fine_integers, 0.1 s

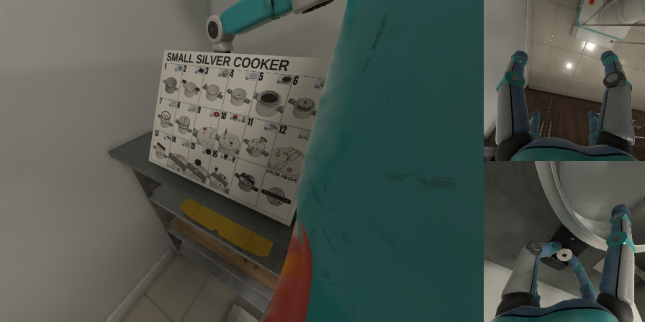R 496 -598 94, 0 0 -100, 17 99 0, 17, tips 0 -15 122, 85 0 118, 0 15 122, -85 0 118. L 300 297 167, 0 0 -100, -50 -87 0, 126, tips 0 73 123, 73 0 123, 0 -73 123, -73 0 123. Base. Head -60 38. Camera 119 -75 295, 39 -68 -62, -87 -50 0
49574,-59816,9410,2617,31291,-54,1736,0,-1534,12240,8475,0,11751,0,1542,12232,-8494,0,11758,29976,29735,16739,-30325,8113,11,12610,0,7271,12312,7278,0,12309,0,-7279,12308,-7277,0,12310,0,0,0,-10463,6624

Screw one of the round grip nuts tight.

49632,-59810,9518,5422,30948,-63,237,0,-39,11422,8165,0,11956,0,-536,11026,-8488,0,11772,29978,29749,16733,-30327,8113,14,12610,0,7274,12311,7281,0,12308,0,-7281,12308,-7279,0,12308,0,0,0,-10435,6627
